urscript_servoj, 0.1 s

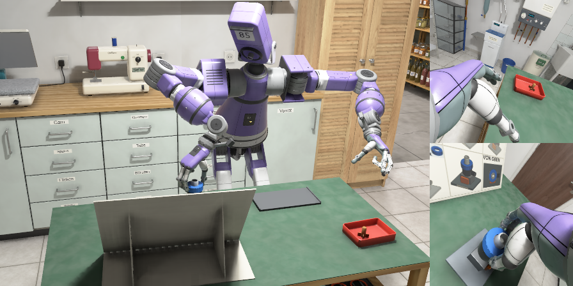R joints -30 131 40 112 -113 81 -50, 505 -329 923, 1 -1 -100, 39 -92 1, 52, tips 15 13 124, 24 81 125, 6 79 125, -10 43 56. L joints 98 90 -88 117 42 -19 109, 529 318 954, 40 -66 -64, -85 -52 1, 96, tips 15 12 123, 24 -106 124, 7 -106 126, -10 -40 66. Torso joints 402. Base. Camera 1861 -552 1650, -90 20 -38, 20 98 2
servoj([-0.5274, 2.2863, 0.6904, 1.9620, -1.9637, 1.4139, -0.8681]) # right
rq_move(118) # right
set_thumb([0.015, 0.013, 0.124]) # right
set_index([0.024, 0.081, 0.125]) # right
set_middle([0.006, 0.079, 0.125]) # right
set_ring([-0.010, 0.043, 0.056]) # right
servoj([1.7137, 1.5627, -1.5390, 2.0355, 0.7309, -0.3381, 1.9021]) # left
rq_move(0) # left
set_thumb([0.015, 0.012, 0.123]) # left
set_index([0.024, -0.106, 0.124]) # left
set_middle([0.007, -0.106, 0.126]) # left
set_ring([-0.010, -0.040, 0.066]) # left
set_torso([0.402])
set_base([0.000, 0.000, 0.0000])

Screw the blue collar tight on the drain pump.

servoj([-0.6147, 2.4184, 0.7554, 1.7605, -1.6940, 1.5791, -0.5843]) # right
rq_move(157) # right
set_thumb([0.017, 0.026, 0.123]) # right
set_index([0.023, 0.075, 0.125]) # right
set_middle([0.007, 0.073, 0.123]) # right
servoj([1.7146, 1.5632, -1.5383, 2.0356, 0.7335, -0.3373, 1.8998]) # left
set_ring([-0.010, -0.041, 0.065]) # left
